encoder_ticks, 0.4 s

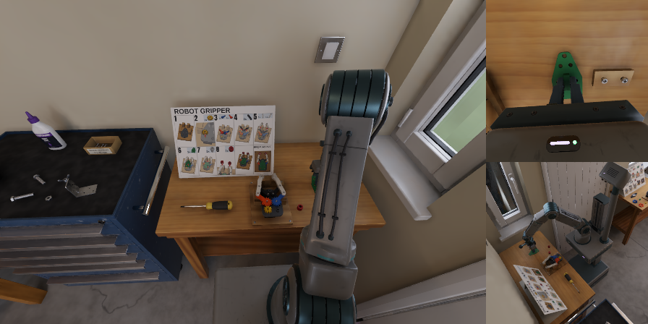R joints 11 36 -18 111 18 36 -44, 491 -204 20, 0 0 -100, 6 -100 0, 11. Torso joints 521. Base. Camera 3 146 682, 68 -3 -73, -5 -100 0
2175,2459,1843,3310,2253,2452,1549,11,521,0,0,2048

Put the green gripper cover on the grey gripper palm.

2168,2443,1837,3310,2245,2468,1556,0,521,0,0,2048
